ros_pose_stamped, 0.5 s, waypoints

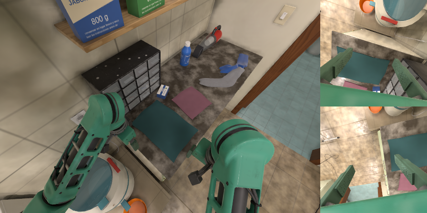R 402 -26 265, 0 0 -100, 0 100 0, 104. L 302 267 217, 0 0 -100, 0 100 0, 104. Base. Camera 253 44 754, 41 34 -85, 64 -77 0
right_pose: {position: {x: 0.4015, y: -0.0258, z: 0.2648}, orientation: {x: 0.000, y: 1.000, z: -0.001, w: 0.000}}
right_gripper: {position: 0.1040}
left_pose: {position: {x: 0.3019, y: 0.2669, z: 0.2165}, orientation: {x: 0.000, y: 1.000, z: 0.000, w: 0.000}}
left_gripper: {position: 0.1040}
base: {forward: 0.0000, left: 0.0000, turn_left: 0.000}

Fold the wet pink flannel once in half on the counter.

right_pose: {position: {x: 0.4020, y: -0.0262, z: 0.2649}, orientation: {x: 0.000, y: 1.000, z: 0.000, w: 0.000}}
left_pose: {position: {x: 0.3024, y: 0.2665, z: 0.2164}, orientation: {x: 0.000, y: 1.000, z: 0.000, w: 0.000}}
base: {forward: 0.0697, left: -0.0646, turn_left: 0.171}
